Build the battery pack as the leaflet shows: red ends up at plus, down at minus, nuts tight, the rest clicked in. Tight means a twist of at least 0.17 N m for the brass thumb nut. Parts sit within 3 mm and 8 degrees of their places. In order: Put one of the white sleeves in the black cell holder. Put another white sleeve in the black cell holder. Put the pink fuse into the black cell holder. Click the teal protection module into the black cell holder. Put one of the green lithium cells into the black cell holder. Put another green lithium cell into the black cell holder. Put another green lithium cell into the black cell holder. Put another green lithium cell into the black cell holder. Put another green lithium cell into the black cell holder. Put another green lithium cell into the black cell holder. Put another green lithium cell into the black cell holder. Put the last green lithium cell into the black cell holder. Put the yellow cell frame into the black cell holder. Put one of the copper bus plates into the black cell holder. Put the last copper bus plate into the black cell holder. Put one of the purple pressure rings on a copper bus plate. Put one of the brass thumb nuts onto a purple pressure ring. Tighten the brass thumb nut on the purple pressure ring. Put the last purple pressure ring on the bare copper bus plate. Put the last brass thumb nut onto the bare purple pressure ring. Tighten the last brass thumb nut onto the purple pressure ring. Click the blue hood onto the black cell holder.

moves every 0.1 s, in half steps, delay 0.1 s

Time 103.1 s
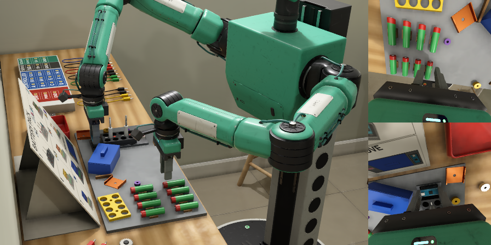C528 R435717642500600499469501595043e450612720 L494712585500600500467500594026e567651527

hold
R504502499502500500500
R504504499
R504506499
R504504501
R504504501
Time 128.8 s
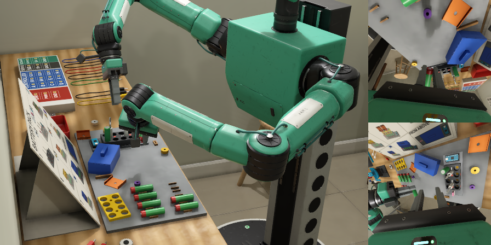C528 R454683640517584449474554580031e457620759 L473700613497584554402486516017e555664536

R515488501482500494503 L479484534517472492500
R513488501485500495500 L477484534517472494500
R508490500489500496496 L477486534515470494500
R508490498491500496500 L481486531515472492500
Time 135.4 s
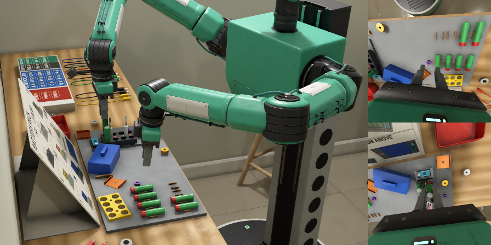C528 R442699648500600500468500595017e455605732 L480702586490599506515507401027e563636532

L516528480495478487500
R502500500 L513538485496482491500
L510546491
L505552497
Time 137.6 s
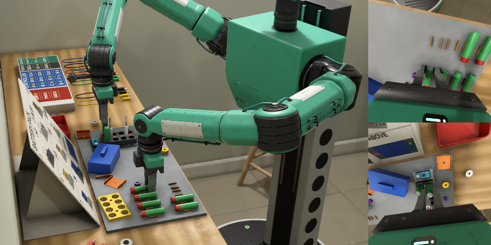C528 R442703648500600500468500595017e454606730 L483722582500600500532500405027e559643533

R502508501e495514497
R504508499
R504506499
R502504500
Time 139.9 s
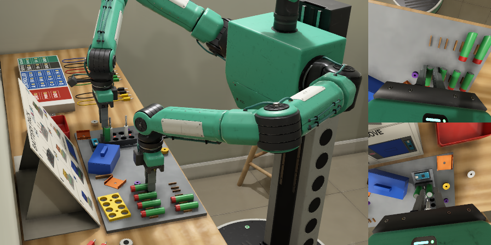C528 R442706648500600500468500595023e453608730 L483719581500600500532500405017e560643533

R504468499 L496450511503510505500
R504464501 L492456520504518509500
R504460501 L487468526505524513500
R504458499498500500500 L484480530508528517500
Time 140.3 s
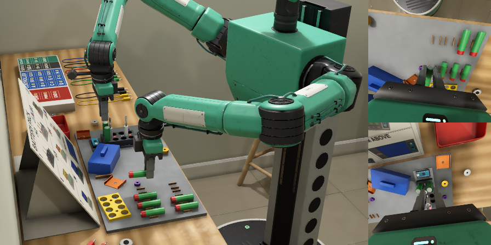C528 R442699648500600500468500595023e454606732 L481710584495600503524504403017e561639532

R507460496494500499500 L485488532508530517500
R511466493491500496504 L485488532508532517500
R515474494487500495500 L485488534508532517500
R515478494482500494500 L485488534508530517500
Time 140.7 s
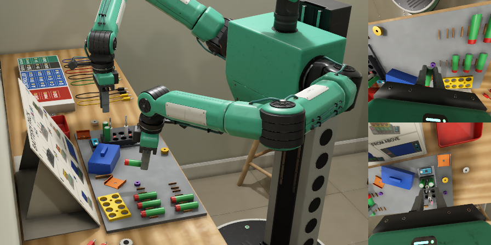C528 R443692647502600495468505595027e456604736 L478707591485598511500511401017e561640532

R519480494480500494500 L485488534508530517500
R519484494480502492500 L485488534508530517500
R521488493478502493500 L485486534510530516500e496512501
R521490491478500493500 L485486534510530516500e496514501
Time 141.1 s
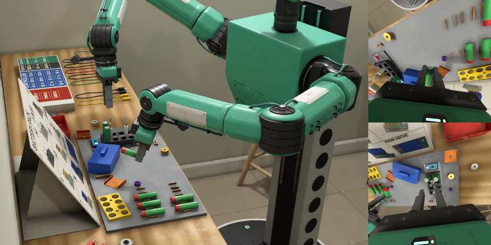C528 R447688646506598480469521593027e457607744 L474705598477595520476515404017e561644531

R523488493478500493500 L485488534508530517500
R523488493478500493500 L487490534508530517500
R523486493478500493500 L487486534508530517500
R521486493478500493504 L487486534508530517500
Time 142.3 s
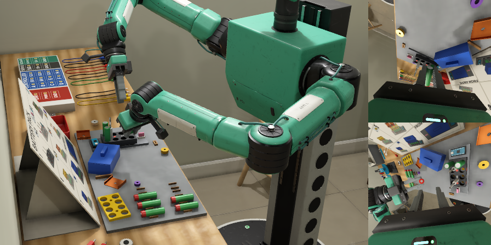C528 R458681641520577439476564573034e460624765 L465697620472579555418510444017e556658535

R510492498491500496500 L493488530508526515500
R510492498493500497500 L494488528507524513500
R508494498494500499500 L495490522505522511500
R507496496496500499500 L497494515504516509500
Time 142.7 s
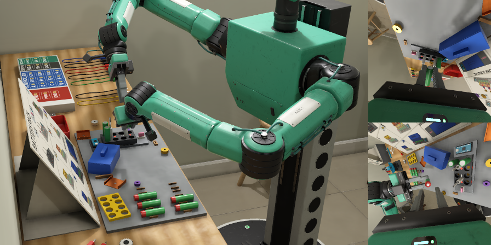C528 R459680641521572434478570568030e460627768 L463695627476573564408503462017e552663538

R506502492 L498494511504510507500
R507508488e491504486 L499494506503506503500
R510516483500500500503e487500478
R510522479500500500497e487488472
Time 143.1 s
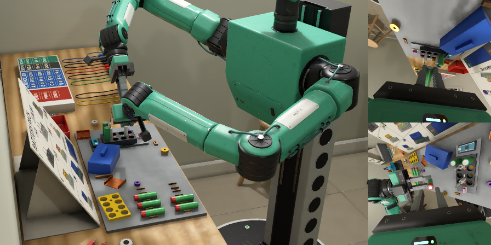C528 R460681639522571433478571567031e460627767 L462695629478571567405500468017e551666540

R510518481e489484472
R507512486
R505504495
hold
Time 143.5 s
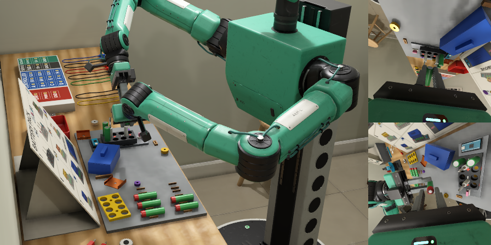C528 R461685635522571433478571567027e458625763 L462695629478571567405500468017e551666540

hold
R504498499500500500473
hold
hold
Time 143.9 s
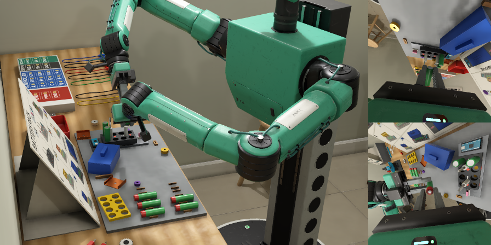C528 R461685635522571433478571567017e458625763 L462695629478571567405500468017e551666540

hold
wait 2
L502498501500500500515
L502498501500500500510
hold
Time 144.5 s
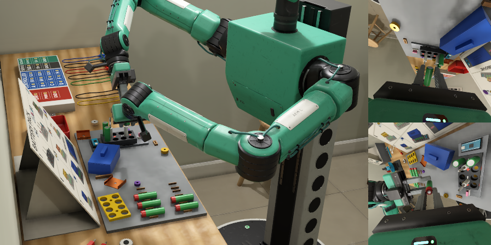C528 R461685635522571433478571567017e458625763 L462694629478571567405501468032e551666540

hold
hold
hold
L504498499500500502505
hold
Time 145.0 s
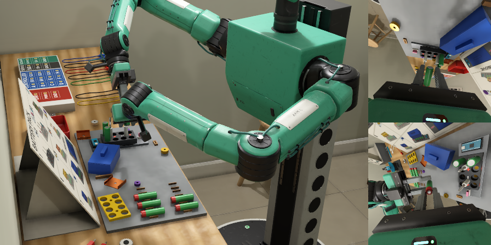C528 R461685635522571433478571567017e457625763 L462694629478571567405500468027e551666540

hold
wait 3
L505494495
L507486488
L509474477
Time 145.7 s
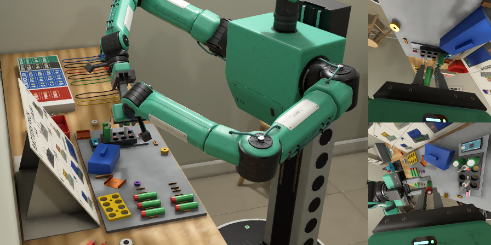C528 R461685635522571433478571567017e457625763 L462694628478570567405500468027e551666539

L513464466498498499500
R502498501502500501500 L517468457497490495500e518470481
R500498502505500503500 L518478453496482491500e527466475
R499498502509500504500 L518494455495476487500
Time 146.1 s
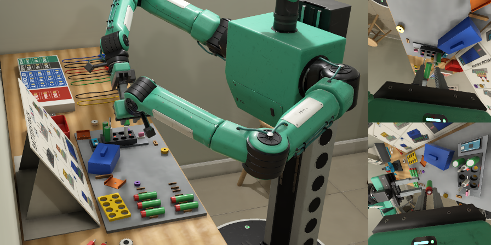C528 R461685636522572434478570568017e458625762 L464688621476572565407502464027e555662536

R499498502515500505500 L518506461492472485500
R495498505522500507500 L519510465492470483500
R494500508527500510500 L519512465492470483500
R492502510529500512500 L517512465492470483500
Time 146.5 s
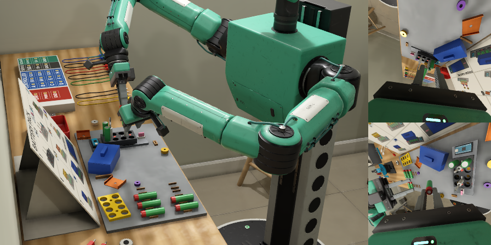C528 R460686636519580443475560576017e457620758 L468689612472578556417510445027e560656531

R492502510531500511500 L517512465492470485500
R491500512533500511500 L517512465492470485500
R490498511534500513500 L515514466490470484500
R490496511534498513500 L515512468490470484500
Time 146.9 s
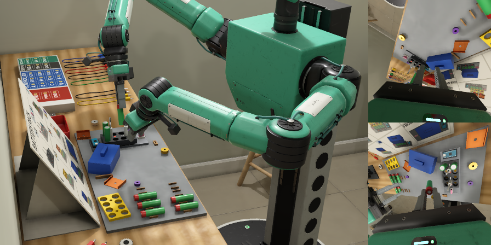C528 R457686639512592464471538588017e458609749 L471693605470584545433515427027e564650529

R491496512534500513500 L517512467492470483500
R491498512533500511500e502464436 L518510463492470483500
R490500511531500511500e495482442 L518510463492470485500
R494514510527500508500e484504450 L517510465492468485500
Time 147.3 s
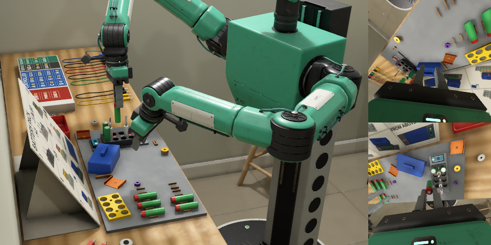C528 R455686641504599488468513594017e460599737 L474695597472590533453517413027e566645528

R495530505520500506500e478524460 L517510467492470483500
R497544503511500504500e473538473 L517508469492470483500
R498550500e477536481 L517508467490470484500
R500544500 L517508469490470484500
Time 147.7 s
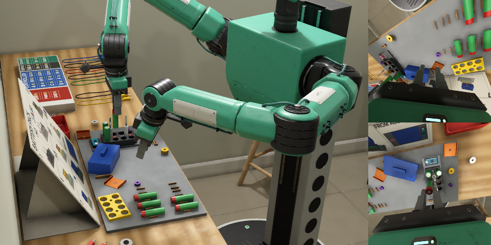C528 R453694642500600500468500595017e456602729 L477698590477595522476516404027e568641528

R502536501 L519508469492470483500
R504524501 L521510466492470485500
R504516501 L521510466492470485500
L520510464492470483500
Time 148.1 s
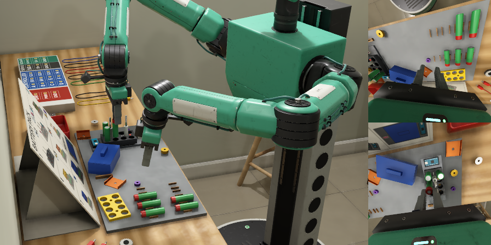C528 R453701642500600500468500595017e454606727 L480700583484598511500511401027e568638528

L520510464492470483500
R502498500 L519512467492472485500
L519516469492474485500
L517528476493478487500
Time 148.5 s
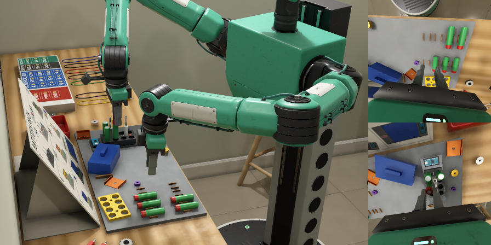C528 R453702642500600500468500595017e453606726 L484703576494600504522505403027e568636528

L515540484494482491500
L510550491
L503554497e490522502
L500554502500500500500
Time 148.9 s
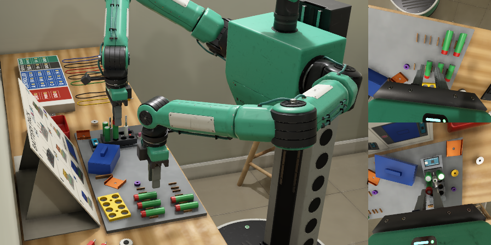C528 R453702642500600500468500595017e453606726 L486712572500600500532500405027e567638529

L500546502
L502532500
L502520500
hold
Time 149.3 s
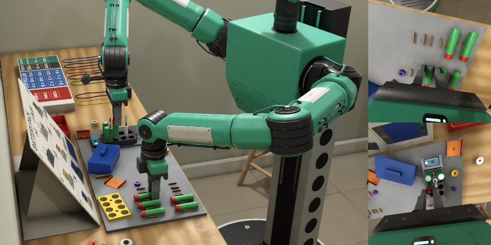C528 R453702642500600500468500595017e453606726 L486721572500600500532500405027e565643529

hold
hold
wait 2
R500498502
R501500504
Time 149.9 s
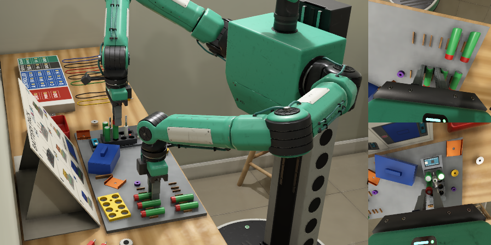C528 R453702642500600500468500595017e453606726 L486722572500600500532500405027e565643529

R500500502
R502502500
R502504500
R502504501
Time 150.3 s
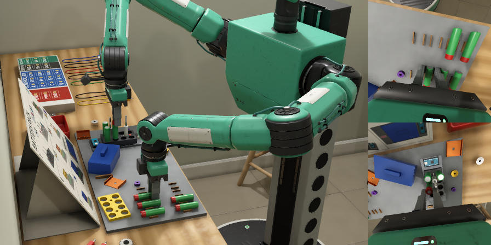C528 R453702642500600500468500595017e453607727 L486722572500600500532500405027e565643529

R502504501
R502506500
R502508500
R502508500
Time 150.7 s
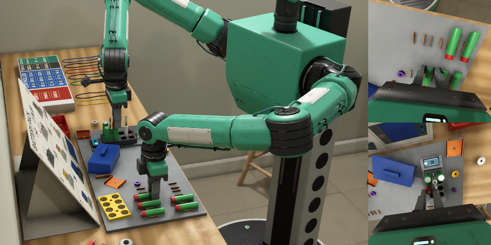C528 R453704642500600500468500595017e453607726 L486722572500600500532500405027e565643529

R502508500
R502510501
R502510501
R502508500
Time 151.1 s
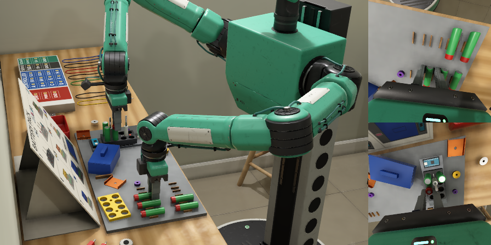C528 R453706642500600500468500595017e452608725 L486722572500600500532500405027e565643529

R502506500
R502504501
R500504502
R500506502
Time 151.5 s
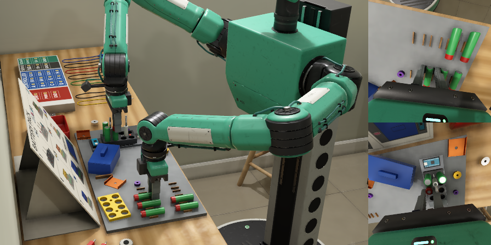C528 R453707642500600500468500595017e452609725 L486722572500600500532500405027e565643529

L502500500
hold
hold
hold
R500504502500500500514 L500498502500500500497
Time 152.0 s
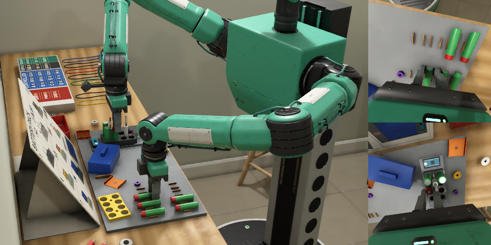C528 R453708642500600500468500595017e452609725 L486722572500600500532500405027e565643529

R500502502500500500506 L500496502500500500473
hold
hold
R504496501
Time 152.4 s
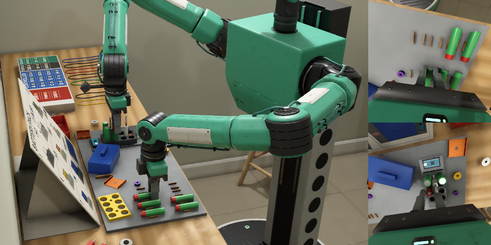C528 R453708642500600500468500595023e452609725 L486722572500600500532500405017e565643529

hold
hold
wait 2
R502492500 L502492501
R502486501 L502482501
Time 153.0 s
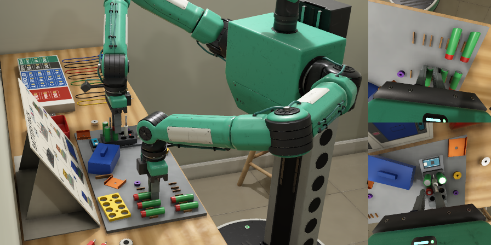C528 R453708642500600500468500595023e452609725 L486722573500600500532500405017e565643529

R504480501 L502466501
R504476501 L501454504500502502500
R504470501 L495450513503510505500
R502468500 L488452521504518509500
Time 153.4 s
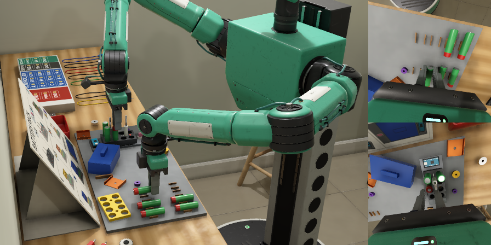C528 R453704643500600500468500595023e453607726 L486716573499600500532500405017e566640529

R502462500 L484466530507524513500
R501456498 L482480537508528515500
R504460499496500499500 L480486538508530517500
R504466499491500498504 L480486539508532517500
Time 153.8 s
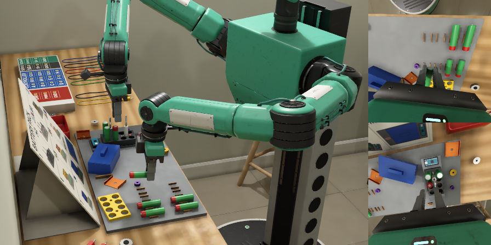C528 R453697642500600500468500595023e455604728 L482709579491599505515507401017e566639529

R506472499487500495500 L483488541508530517500
R508476498482500494500e495518538 L483490543508530517500
R508480500480500494500e493524543 L483488543508530517500
R508486500480500494500e497526542 L483488541508530517500
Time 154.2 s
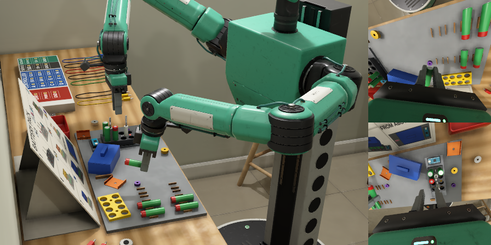C528 R454691642503599490469510594027e455605735 L478706587482597514491513401017e565642529

R510488498478500493500 L484490539508530517500
R509488496478500493500 L486490538510530516500
R508486498478500493500 L487488540510530516500
R508486498478500493500 L487488540508530517500
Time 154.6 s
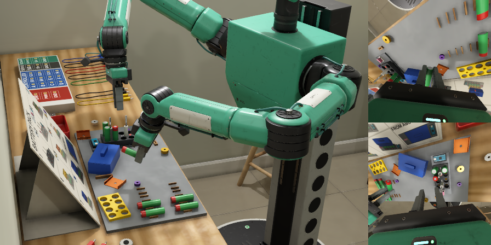C528 R455688641508596475469526591027e455611745 L474704596475594525468516407017e564645529

R508486498477500491500 L485488542508530517500e487516507
R510486498478500493504 L483488543508530517500
R510486498478500493500 L485484542508530517500
R512484497478500493500 L487482542508530517500
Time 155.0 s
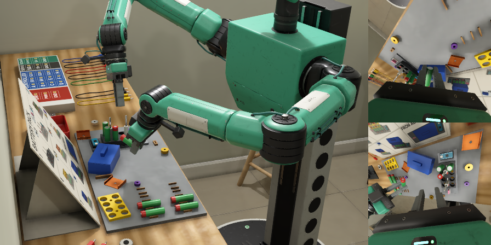C528 R456686641513590459471543586031e456618755 L470702605471589536446516417017e562649530

R512486499478500493500 L487482540508530517500
R510486500480500492500 L486484538508530515500
R508486500482500492500 L486486538508530515500
R508488498482500494503e505516521 L487488540508530517500
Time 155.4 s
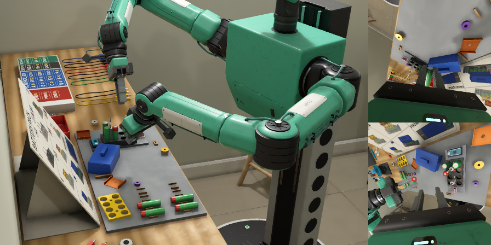C528 R458683641518582446474557578031e458624763 L467699614471583548427513433017e558654533

R508490498485500495500e506508517 L488488538510530516500
R506490499487500497500e505504513 L490486535510528516500
R506492499489500496496 L492488535508528515500
R504492499491500498500 L493486532506526515500
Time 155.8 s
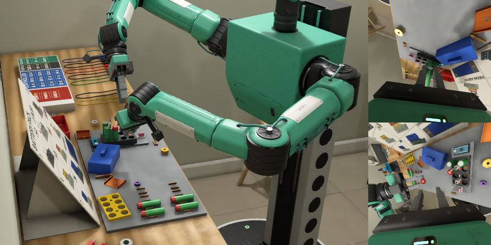C528 R459681641521574436477567571034e460627767 L464697622474576559413508451017e555660536

R504494501 L497490530507520511500
R506496501498500499500 L499490521506514509500
R507500496 L501494514503510505500
R506508490 L500496508501506504500
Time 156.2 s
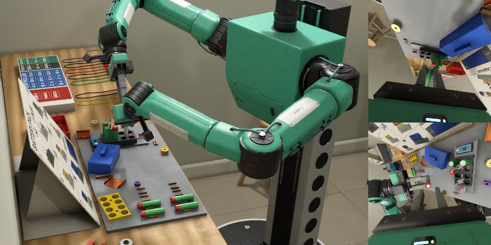C528 R459680641522571433478570568030e460628769 L462695628477571566406502466017e551664539

R506516482500500500503e490486476 L501498504500504502500
R507522476500500500497e488476468
R507520478e489480472
R507512486e492490481
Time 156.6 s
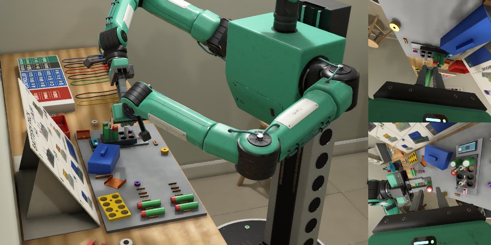C528 R460683637522571433478571567032e459626765 L462695629478571567405500469017e550665540

Re494498491
hold
hold
R504500499500500500473
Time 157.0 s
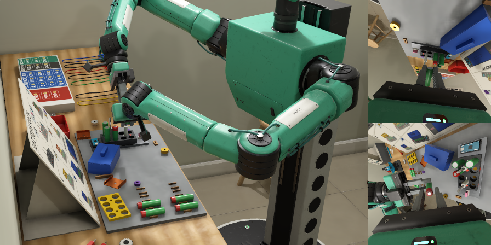C528 R460685636522571433478571567027e458624763 L462694629478571567405500469017e550665540

hold
R504498499
hold
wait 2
L502496500500500500514
